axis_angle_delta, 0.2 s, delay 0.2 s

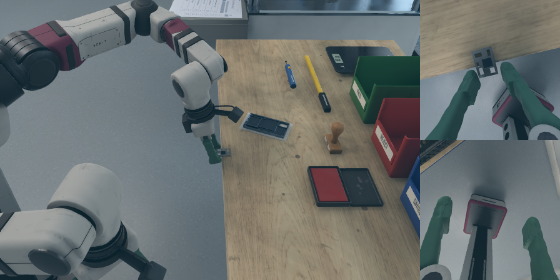R 522 75 107, 0 0 -100, 0 -100 0, 100. L 342 479 6, 18 19 -96, 71 -70 0, 32. Camera 826 -42 667, -52 54 -66, 72 70 1

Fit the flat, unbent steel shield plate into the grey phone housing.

right position: 0.0 0.0 0.0
left gripper: 1.4
